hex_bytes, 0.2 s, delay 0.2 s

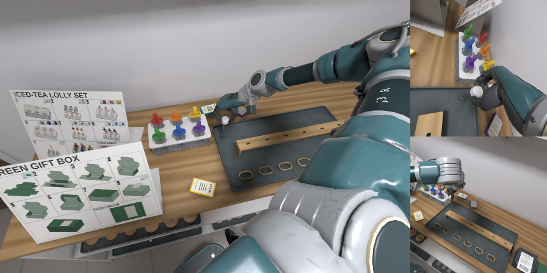R 83 574 493, 0 100 0, -96 0 29, 24, tips 15 27 124, 24 65 125, 6 67 125, -10 40 61, -21 39 55. Base. Head -34 54. Camera 1589, 0 82 58, 100 0 0

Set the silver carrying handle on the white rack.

80D7FB6B8800800800E7B8058377E47F77E27F680B7F27F580180B7ED7FF80D7F4800800800800800
